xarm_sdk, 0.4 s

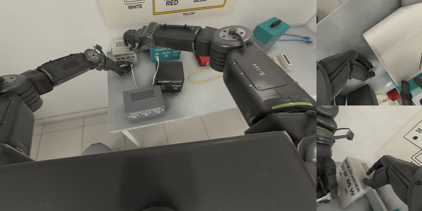R 683 78 111, 28 28 -92, 66 64 39, 3, tips 13 29 104, 13 53 106, 6 37 63, -8 34 56, -18 33 50. L 624 82 43, 27 -96 -8, 0 -9 100, 3, tips 13 -32 105, 18 -48 105, 4 -47 105, -8 -36 47, -18 -35 43. Base. Head -7 64. Camera 113 -8 558, 43 -5 -90, -12 -99 0
right.set_servo_cartesian([683.4, 77.6, 110.5, 156.8, -0.1, 134.2])
right.set_gripper_position(35)
right.move_thumb(12.8, 28.9, 103.6)
right.move_index(12.7, 53.0, 105.6)
right.move_middle(5.5, 36.9, 62.7)
right.move_ring(-8.1, 33.9, 55.8)
right.move_little(-18.2, 32.8, 50.3)
left.set_servo_cartesian([624.5, 81.8, 43.4, 94.7, -1.4, 15.8])
left.set_gripper_position(28)
left.move_thumb(12.7, -32.1, 104.6)
left.move_index(18.2, -47.6, 105.5)
left.move_middle(4.1, -47.2, 104.8)
left.move_ring(-8.3, -36.0, 47.3)
left.move_little(-18.1, -35.1, 43.1)
base.move(0.0, 0.0, 0.0)
head.move(-6.9, 64.2)

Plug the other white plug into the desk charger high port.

right.set_servo_cartesian([684.6, 78.4, 104.0, 157.0, -0.1, 134.2])
right.set_gripper_position(131)
right.move_thumb(11.8, 19.7, 105.7)
right.move_index(12.3, 53.4, 105.4)
right.move_middle(5.5, 36.9, 62.8)
right.move_ring(-8.1, 33.9, 55.9)
right.move_little(-17.8, 32.7, 49.6)
left.set_servo_cartesian([626.8, 84.0, 41.5, 94.7, -1.3, 15.8])
left.set_gripper_position(0)
left.move_thumb(16.9, -53.2, 95.5)
left.move_index(17.6, -35.9, 100.7)
left.move_middle(4.2, -38.5, 100.4)
left.move_ring(-8.4, -36.2, 47.2)
left.move_little(-17.7, -34.5, 43.2)
base.move(0.1, -0.1, 0.0)
